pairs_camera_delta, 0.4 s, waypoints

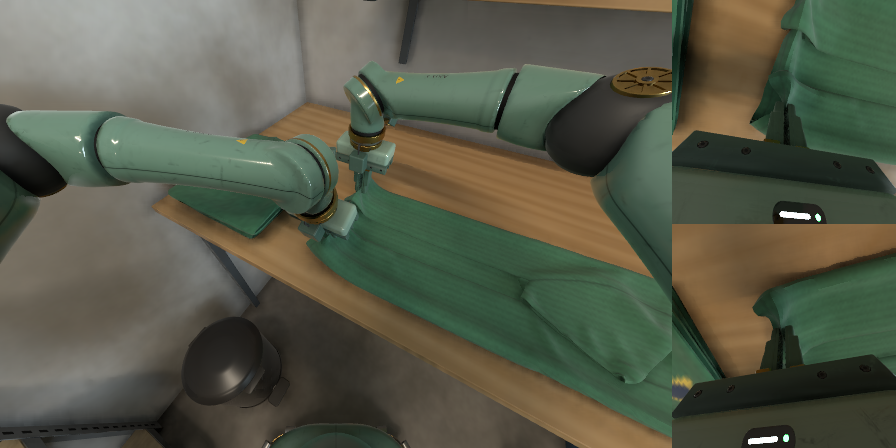R 62 -90 546, 2 60 80, 88 36 -30, 6. L -8 13 459, 17 34 92, 88 36 -30, 4. Base. Head 0 50. Camera 414, 0 -64 -77

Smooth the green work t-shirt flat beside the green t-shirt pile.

R: position x=-5 y=+6 z=+13 rotation rx=-3.2 ry=-1.3 rz=+1.1 grip=-1 | L: position x=-3 y=+7 z=+11 rotation rx=-4.7 ry=-1.8 rz=+1.5 | base forward=+0 left=+0 turn_left=+0.0
